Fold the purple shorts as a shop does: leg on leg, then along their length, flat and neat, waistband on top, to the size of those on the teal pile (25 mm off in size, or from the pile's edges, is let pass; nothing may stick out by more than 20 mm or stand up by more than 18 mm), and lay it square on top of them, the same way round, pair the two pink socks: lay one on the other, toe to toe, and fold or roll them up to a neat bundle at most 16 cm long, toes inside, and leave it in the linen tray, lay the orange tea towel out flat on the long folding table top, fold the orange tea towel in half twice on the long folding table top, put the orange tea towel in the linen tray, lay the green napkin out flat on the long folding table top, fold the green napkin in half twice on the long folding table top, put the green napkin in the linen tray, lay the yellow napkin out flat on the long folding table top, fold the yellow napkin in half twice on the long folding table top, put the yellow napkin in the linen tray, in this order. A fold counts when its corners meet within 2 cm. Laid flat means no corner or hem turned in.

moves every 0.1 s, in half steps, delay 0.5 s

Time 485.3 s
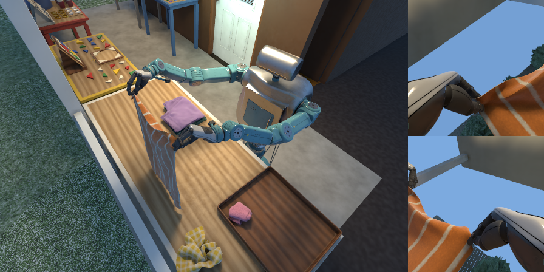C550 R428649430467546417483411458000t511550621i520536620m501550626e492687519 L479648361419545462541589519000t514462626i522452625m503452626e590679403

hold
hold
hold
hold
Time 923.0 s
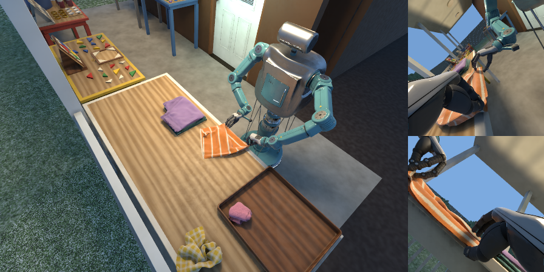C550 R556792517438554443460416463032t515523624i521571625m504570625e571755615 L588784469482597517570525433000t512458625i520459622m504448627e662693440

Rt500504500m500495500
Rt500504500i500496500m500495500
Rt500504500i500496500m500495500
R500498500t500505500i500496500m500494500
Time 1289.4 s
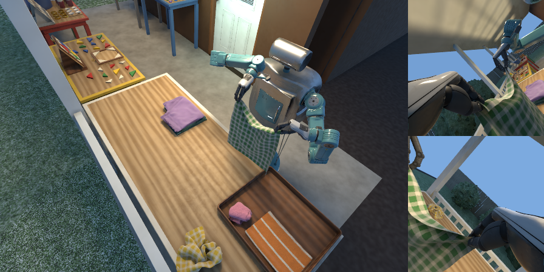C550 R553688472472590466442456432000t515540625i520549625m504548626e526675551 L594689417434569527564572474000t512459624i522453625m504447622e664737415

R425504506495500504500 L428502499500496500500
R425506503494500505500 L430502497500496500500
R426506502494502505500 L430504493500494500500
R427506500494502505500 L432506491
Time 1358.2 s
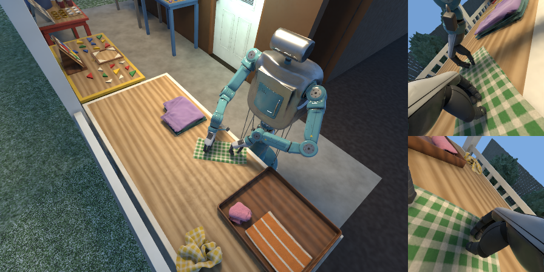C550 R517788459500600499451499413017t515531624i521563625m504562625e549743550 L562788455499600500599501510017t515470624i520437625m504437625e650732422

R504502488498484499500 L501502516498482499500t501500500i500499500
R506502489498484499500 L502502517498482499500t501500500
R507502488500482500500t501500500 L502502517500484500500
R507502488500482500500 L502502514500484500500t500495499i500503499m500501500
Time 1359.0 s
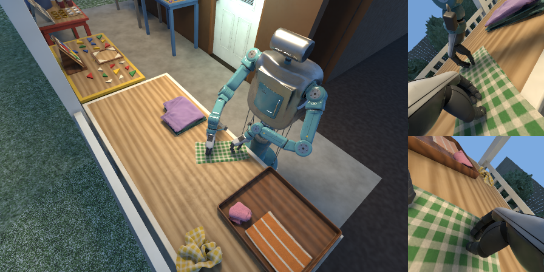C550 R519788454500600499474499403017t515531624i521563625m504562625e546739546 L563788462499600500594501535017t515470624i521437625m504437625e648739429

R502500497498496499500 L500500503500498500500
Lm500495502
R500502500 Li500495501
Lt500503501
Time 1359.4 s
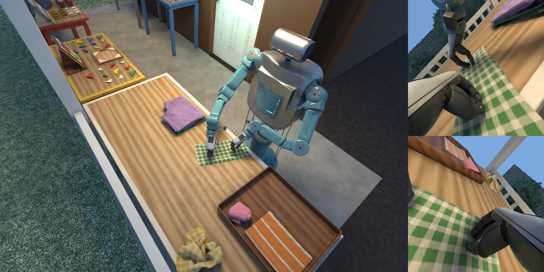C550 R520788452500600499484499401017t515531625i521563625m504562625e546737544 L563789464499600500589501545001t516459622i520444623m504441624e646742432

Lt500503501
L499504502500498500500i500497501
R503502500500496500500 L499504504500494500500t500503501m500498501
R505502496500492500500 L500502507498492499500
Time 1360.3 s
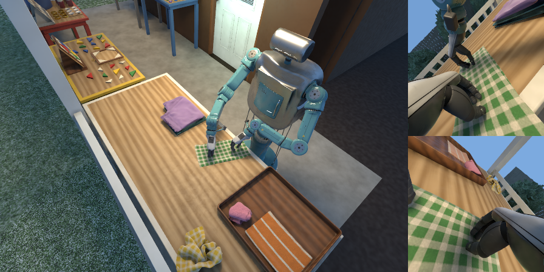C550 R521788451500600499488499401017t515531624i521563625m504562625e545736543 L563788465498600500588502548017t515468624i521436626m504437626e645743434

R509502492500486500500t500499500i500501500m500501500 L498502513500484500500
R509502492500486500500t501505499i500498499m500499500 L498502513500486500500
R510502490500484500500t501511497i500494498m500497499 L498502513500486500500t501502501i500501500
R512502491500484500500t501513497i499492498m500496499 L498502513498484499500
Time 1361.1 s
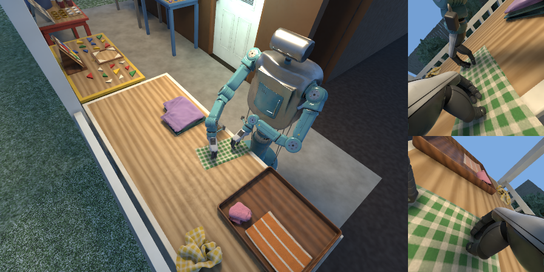C550 R525788448500600499509499400015t515532623i521562624m504562625e546733538 L563788470499600499576501566018t515470624i522436625m504436625e641748443

R504502498500494500500t500497501m500500501 L498502506500494500500
Rt500497501i501501501
Rt500497501i501501501
hold
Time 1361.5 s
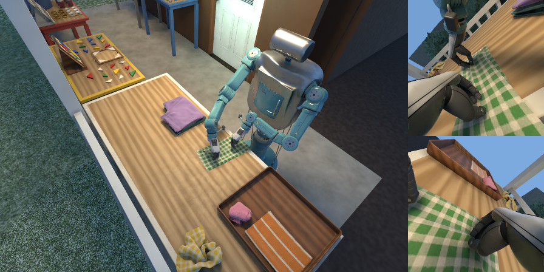C550 R527788447500600499521499402003t515541622i520557623m504559624e546731535 L563788473499600499567501574017t515469625i521437625m504436626e638749448

R500502500t500498501i500501500
hold
Lt501502500
hold
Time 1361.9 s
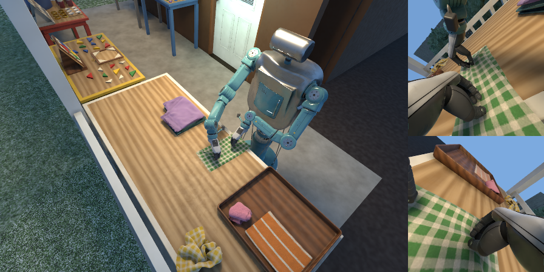C550 R528788446500600499525499403007t515537623i521558625m504559625e546730534 L562788474499600499564501576017t515469625i521438625m504437626e637750449

R500498500t500498501i500501501m500501501 L500498500t501505500i500497500m500498500
R498492499t500495501i500503501m500503501 L501492498m500497500
R498486499t500493500i500505500m500506500 L501486498t500504500
R500482500t500494500i500505500 L501482498t499500500m500499500
R500486500 L501486498t499498500
R500494500
hold
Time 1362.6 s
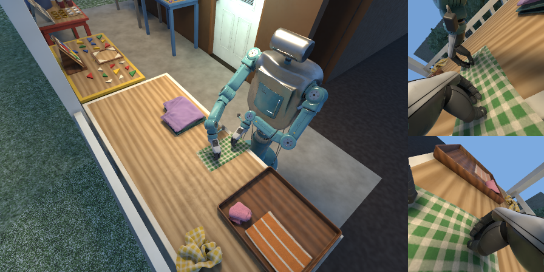C550 R528788446500600499525499403011t515534624i521561625m504560625e546730534 L563788474499600499565501576022t516473625i521435625m504436625e637750449

L498500499
hold
R499496502 L501494498
R501478508 L503474490499508502500
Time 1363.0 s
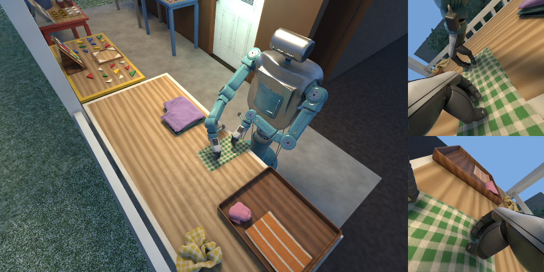C550 R528785446500600499524499403022t515529624i521565625m504565625e546730535 L563785474499600499565501576023t515473625i521435625m504434626e637749449

R504460518500502500500 L506456479498518503500
R506456529497510500500 L510454470495520506500
R507462538493520500500 L511464466494520508500
R511472541489530502500 L510474467494516508500e527478455
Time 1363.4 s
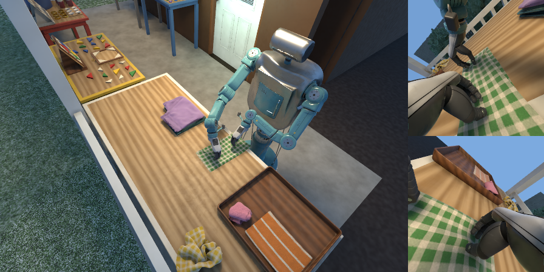C550 R528785446500600499525499403022t515529624i521565625m504565625e545730535 L563785473499600499565501576023t515472625i521435625m504434626e637749449

R514478541488534503500 L508478466493514510500
R514482541488536503500 L510482467493512510500
R515484544486538502500 L508486469493512510500
R515486544486538502500 L507488470493510510500
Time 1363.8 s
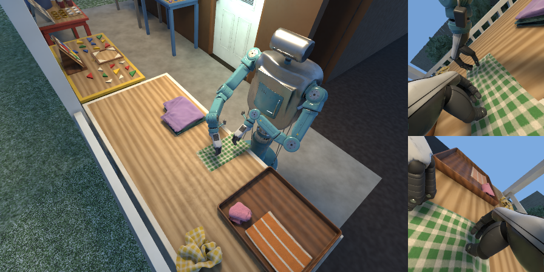C550 R529776451499600496517496402022t515529624i521565625m504565625e542734545 L564776468495600496574507567023t515472625i521435625m504434626e641746441

R516490545488536503500 L506490472493510510500
R517492543488536503500 L506492475494512508500
R519492544488538503500 L505492476494512508500
R521492546488538503500 L502494477494512511500
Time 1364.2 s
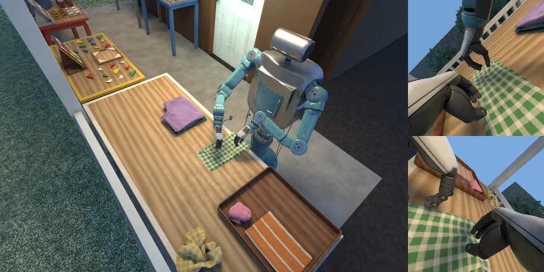C550 R532772460495599487492487401022t515529624i521565625m504565625e546744559 L566772461487599492579515559023t515472625i521435625m504434626e647742433

R522494547488538503500 L501496478494512511500
R524498548488536503500 L500498483493510510500
R528500546489534504500 L498500486493510510500
R522502537492528504500 L497500490494508508500
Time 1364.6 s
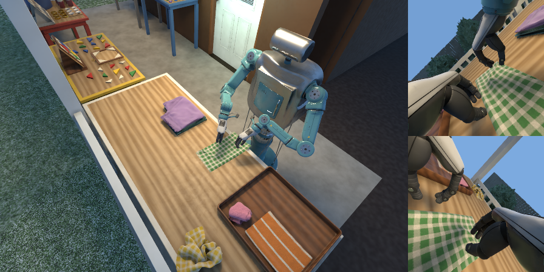C550 R535770469488597480466477409022t515529624i521565625m504565625e555752569 L567770455480597489583523552023t515472625i521435625m504434626e654739428

R516502525494520501500 L499500492496506505500
R509502512497510500500
hold
hold
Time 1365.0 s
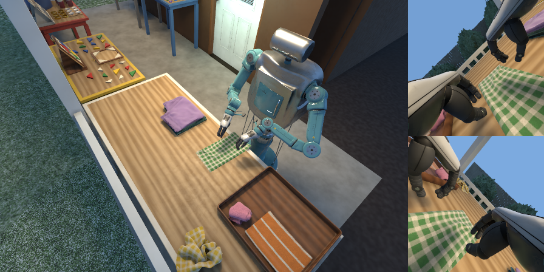C550 R540769479480595475444468423022t515529624i521565625m504565625e569758577 L566769451472595486584531544023t515472625i521435625m504434626e659736424

hold
B495501500
B483504500
R502498501 B468507500
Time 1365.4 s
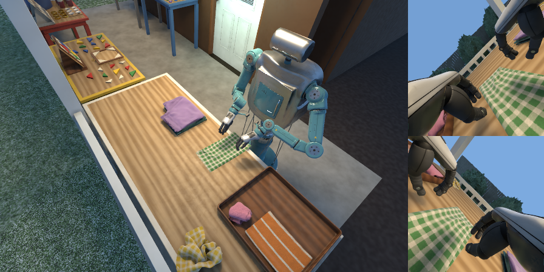C550 R542769482477594474438466430022t515529624i521565625m504565625e575759580 L566769450470594485585534541023t515472625i521435625m504434626e661736424

B455509499
B448511499
B448511499
B454510500
B465507500
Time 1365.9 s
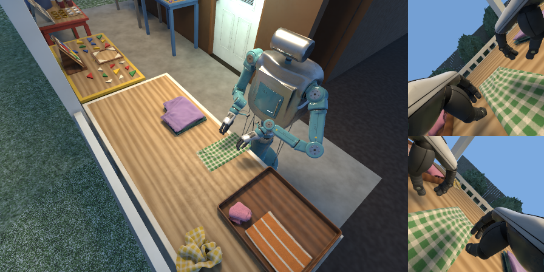C550 R546770484478594475438466429022t515529624i521565625m504565625e582759582 L570770452470594485585533541023t515472625i521435625m504434626e667736427

B480504500
hold
hold
hold
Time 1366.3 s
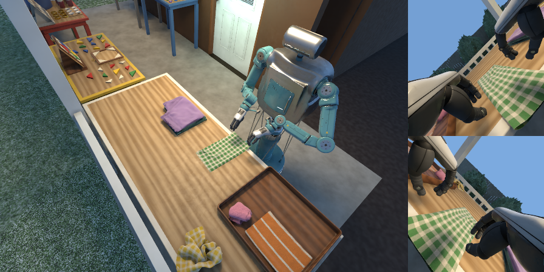C550 R567769494477594474438466430022t515529624i521565625m504565625e602759592 L591769462470594485585534541023t515472625i521435625m504434626e687736436

hold
hold
hold
hold
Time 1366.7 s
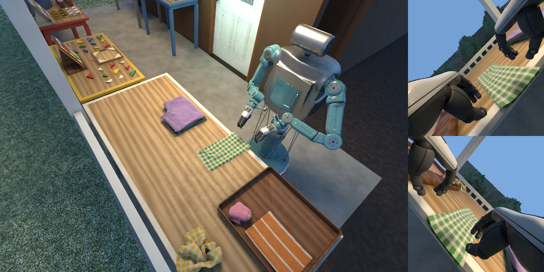C550 R574769497477594474438466430022t515529624i521565625m504565625e607759594 L598769465470594485585534541023t515472625i521435625m504434626e692736438

R506502515494500505500t500495500i500505500m500505500 L508502513497500508500t500505500i500495500m500495500
R514506531486500512500t500489500i500510500m500511500 L515506526492500517500t500510500i500490500m500490500
R519514542478500519500t500486500i500514500m500514500 L519514537488502526500t500515500i500485500m500485500
R516522542473500522500 L518520539486502532500t500512500i500488500m500488500
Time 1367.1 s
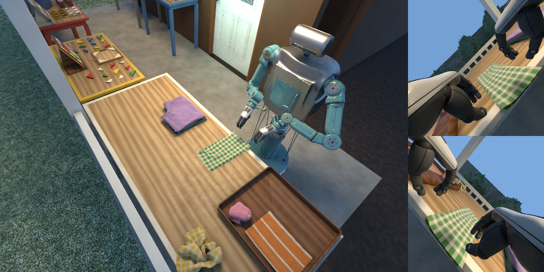C550 R573769497477594475438466430022t515529624i521565625m504565625e607759594 L597769465470594485585534541023t515472625i521435625m504434626e692736438

R511530536471498526500 L516528532485502534500
R507536528471498526500 L511534526483502535500e529526534
R505540516475498524500 L504538518484502531500
R504546508480498517500e582494497 L497542510488502526500
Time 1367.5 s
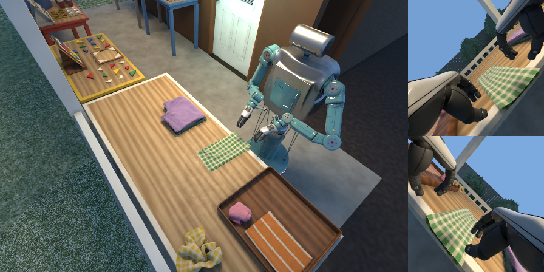C550 R575770501472591469440458432036t515522624i521572625m504573625e612759604 L599770468462591482582542539036t515479625i521427625m504427626e696739442

R494556495490498510500e533502482 L484552498494502515500
R480560483e481510478 L473558490
R473552480499500502500 L470550483499500502500
R476540485 L476538485
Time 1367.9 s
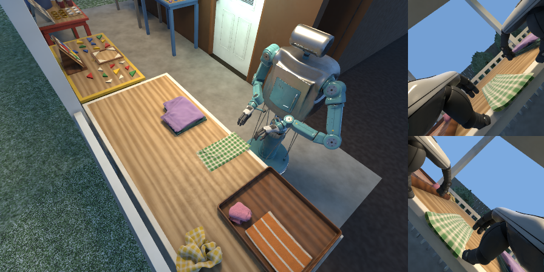C550 R576775507457576451450435443052t515514624i521580625m504580625e627757616 L601775474442577474570564532055t515488625i521418625m504418626e702745449

R489522492 L487520490
hold
hold
R500500500
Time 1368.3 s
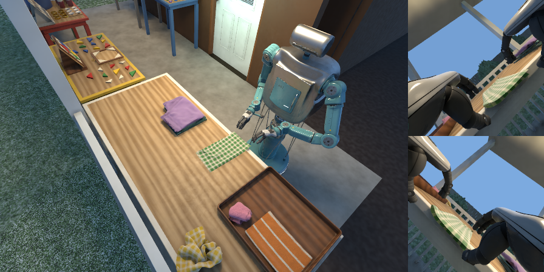C550 R574787505453570446455429447052t515514624i521580625m504580625e629758611 L597786474434570471564572529055t515488625i521418625m504418626e699748453

hold
R497502498 L497500498
R493504492500498500500 L491502498
R488504486 L482504497500502500500
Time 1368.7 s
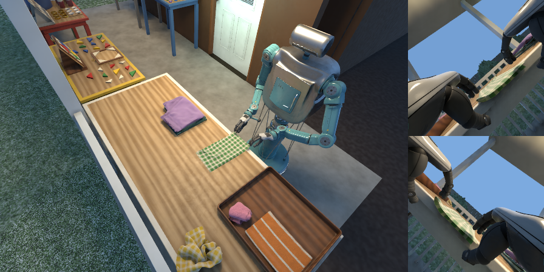C550 R571791503453570446455428447052t515514624i521580625m504580625e627759610 L594790472434570471563572529055t515488625i521418625m504418626e698749453

R483504482500496500500 L475504496500504500500
R480504480500496500500 L472502494500506500500
R478504479500496500500 L470502493501506498500
R480504477500496500500e469502482 L470502493
R478502476e458500486 L470500490500502500500
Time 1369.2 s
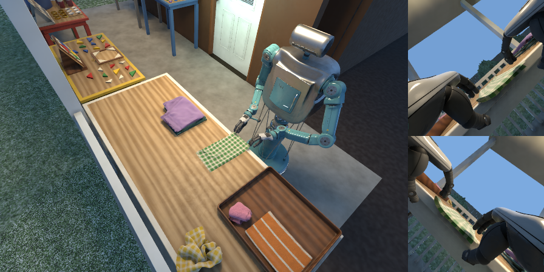C550 R571791502454570445455428446052t515514624i521580625m504580625e625759608 L593790472434570471563572528055t515488625i521418625m504418626e696749454

R481502478500498500500 L473500492
R488500483 L480500493
R493500490 L489498494
R496500495
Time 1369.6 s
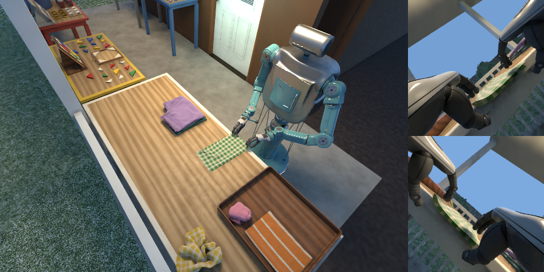C550 R567792498455570444457428445052t515514624i521580625m504580625e620760604 L587791470434570474565571526055t515488625i521418625m504418626e692749453

hold
hold
hold
R503494502t501507500i500494500m500495500 L502498501t500492500i500506500m500506500
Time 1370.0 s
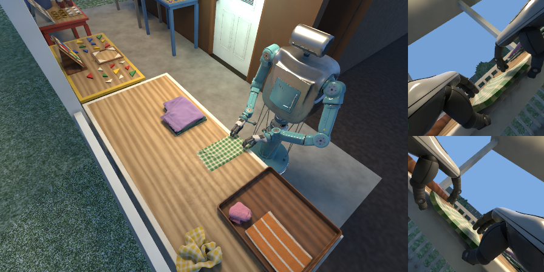C550 R563792494456569443458428445052t515514624i521580625m504580625e616760602 L582791469433570474565572526055t515488625i521418625m504418626e689749453

R505488504t501512500i500489500m500489500 L506496502t500487500i500511500m500512500
R506486505i500488500m500488500 L508494503t500487500i500512500m500512500
R506486505t500504500i500498500m500499500 L507492500t500498500i500501500m500501500
R505488504t500507499i500497499m500500499 L506492499t501493498i500504499m500502499
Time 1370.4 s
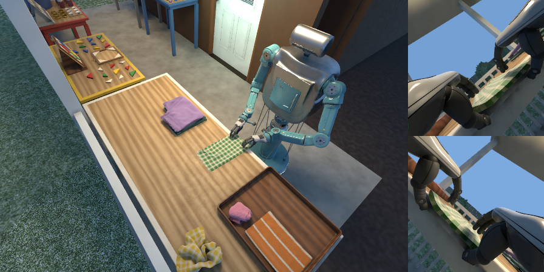C550 R563792493456570443458428445052t515514624i521580625m504580625e616760601 L582790469433570474565572526055t515488625i521418625m504418626e689748453

R505488504t500508499i500497499m500499500 L504492501t500497500i500504500m500504500
Rt500508499i500495499m500497500 Lt500496499i500505499m500504499
R502496501t499498501i500500501m500500501 L502498501t500493498i500506499m500504499
Rt500498500m500500501 L500500500500502500500t500501500i500501500m500501500
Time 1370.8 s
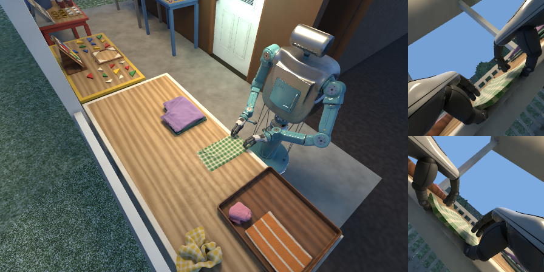C550 R564790494456570443458428445031t516524624i521569626m504570625e617760603 L583789469433570474565572526033t515476625i521429626m504429626e690748453

Rt499496500i500501500m500498500 Lt500497500i500502500m500502500
Rt500498500i500499500 Lt500504502i500498501m500500501
hold
R499500502t500503500i500496500m500496500 L502498501t500499500i500502500m500503500
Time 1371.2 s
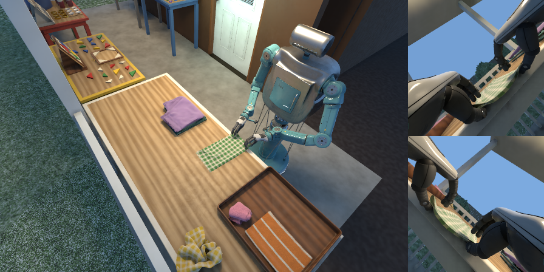C550 R565788495456570443458428445023t516530624i521567625m504569625e617760604 L584788469433570474565572526024t515471623i521433625m504432625e691748453

R499498504i500495500m500495500 L506498502t500494500i500505500m500505500
R502498507t500504500i500495500m500495500 L508496503m500505500e502496494
R504498508t500503500i500495500m500495500 L508496503t500495500i500504500m500505500
R502496507t500503500i500495500m500495500 L506496502t500495500i500505500m500505500
Rt500503500i500495500m500495500 Lt500495500i500505500m500505500
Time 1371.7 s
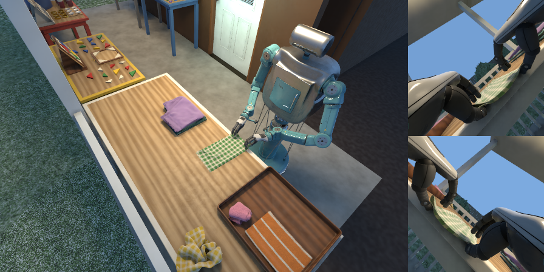C550 R565788495456570443458428445026t515527624i521567625m504567625e617760604 L584788469433570474565572525025t515473625i521433625m504433626e691748452

Rt500503500i500494500m500495500 Lt500495500i500505500m500505500
Rt500503500i500494500m500495500 Lt500495500i500505500m500505500
Rt500503501i500494500m500495500 Lt500495500i500505500m500506500
Rt500504500i500494499m500495500 Lt500495500i500505500m500506500
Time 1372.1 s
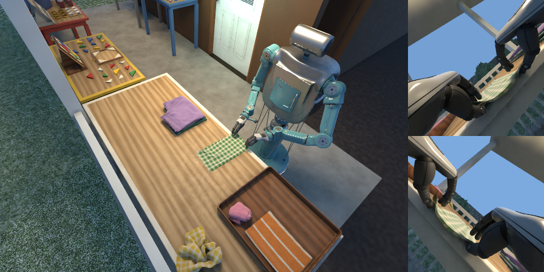C550 R565788496456570443458428445015t515531624i521561626m504561625e617759606 L585787470433570474565572525013t515467625i521439625m504439625e692747451

Rt500505500i500494499m500495500 Lt500493499i500506499m500506499
Rt500506500i500495499m500494500 Lt500494499i500507498m500507499
Lt500492497m500504498
Rt500506498m500497498 Lt500485495i499509497m501505497
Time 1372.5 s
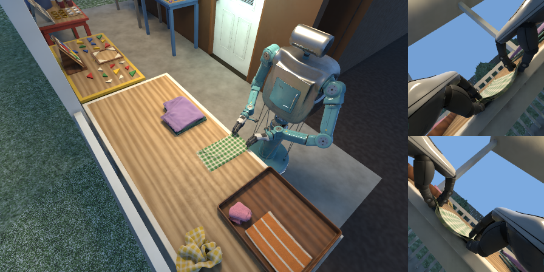C550 R565787496456570443458428445005t515534624i521554626m504555625e617759606 L586787470433570474565572525001t516461625i521445626m504445626e692747451

Rt501515496i498491497m500493497 Lt501479492i498513495m501507496
Rt501521493i498488495m501492496
Rt502523492i498487494m501491495
Rm501491495
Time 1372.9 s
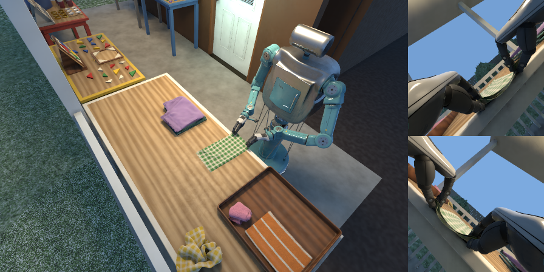C550 R565787496456570443458428445000t515536626i522550626m504550627e617759606 L586787470433570474565572525000t516462626i521447626m504450627e692747451

hold
hold
hold
hold
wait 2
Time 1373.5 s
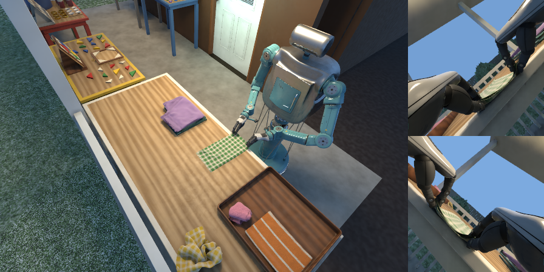C550 R565787496456570443458428445000t515536626i522550625m503550627e617759606 L586787470433570474565572525000t516461626i520448626m504450626e692747451

R497482500502500497500 L497484498501498498500
R494462498504500495500 L492464494502498494500
R490442493508500493500 L484444491502498491500
R486432489510500493500e409482504 L480432487504500488500e483476470
R482426487512500491500 L476426485505500486500
R480428483513500490500 L476426482505500486500
R478428479513498490500 L476426485505500486500e465464466
R476428479513498490500 L476426485506500485500
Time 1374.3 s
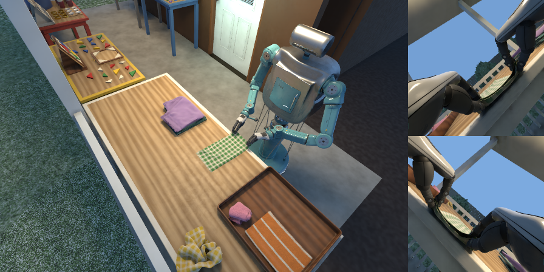C550 R564782496457572445456430444000t515536626i522550625m503550627e610758607 L585783469435572474567570527000t516461626i520448626m504451626e692746449

R474428478513500490500 L475426484506500485500
R474428478514500488500 L473426482506500485500
R474428478514500488500 L473428480506500485500e450452473
R477426478513500490500 L472428481508500483500
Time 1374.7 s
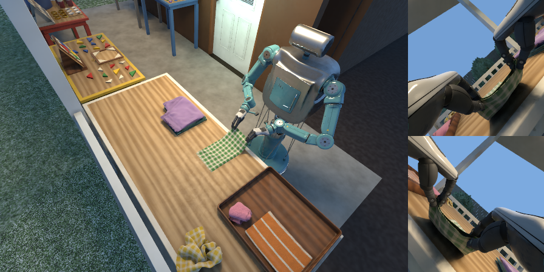C550 R561767493462579451452438438000t515536626i522550625m503550627e592754604 L580768466442578477573562529000t516461625i520448626m504451626e686739442

R479424482513500490500e448458443 L475428484508500483500
R482424487513500490500 L478424489506500485500
R484424488512500491500 L483424490505500486500
R485426486510500493500 L484424488504500488500
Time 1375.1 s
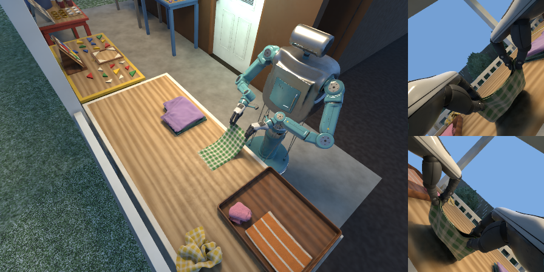C550 R556752489469586459448448432000t515536626i522550625m503550627e580748593 L575752463451585480579552531000t516461625i520448626m504451626e677731436

R490424487510500493500 L487424490506500489500
R493424492509500492500 L492424494506500489500e463446492
R500426500508500493500 L500426500504500491500
R508428506506500495500 L509430504503500492500
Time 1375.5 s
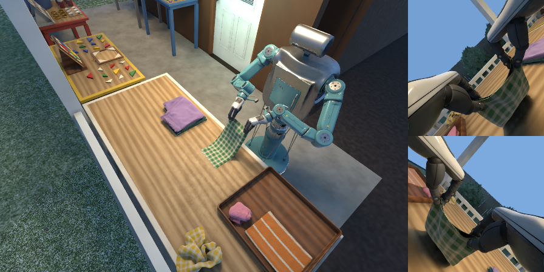C550 R552737486475591467444459428000t515536626i522550625m503550627e570739581 L571737460461591485585542534000t516460625i520448626m504451626e667720433

R519430514505500496500 L520432513502500494500
R527434520505500496500 L529434522501500496500
R527448520 L528446523501500496500
R522464517 L520462517
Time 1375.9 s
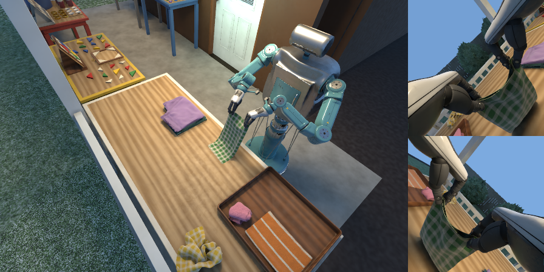C550 R550722484480594473442467425000t515536626i522550625m503549627e564729570 L569722458469594488588533535000t516460625i520448626m504451626e660710432

R511480508501500498500 L511482508
R503494502
R500500500
hold
